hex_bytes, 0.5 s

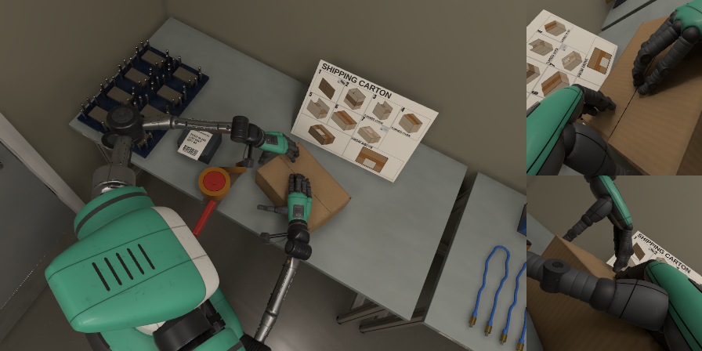R 191 1228 501, 4 75 67, 4 -67 74, 79, tips 119 14 59, 21 107 124, 0 110 126, -13 109 121, -29 103 102. L 144 1193 609, 15 99 1, -99 15 -6, 96, tips 15 13 123, 21 -98 126, 4 -107 125, -12 -107 122, -28 -104 102. Base. Camera 2122, 7 91 42, 100 -8 0

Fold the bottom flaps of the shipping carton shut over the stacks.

8007F98048008008002288008008008188467E98257F48068008008008008008008008008008008008000008008008007F38077FF800800800800800800800800800800800800
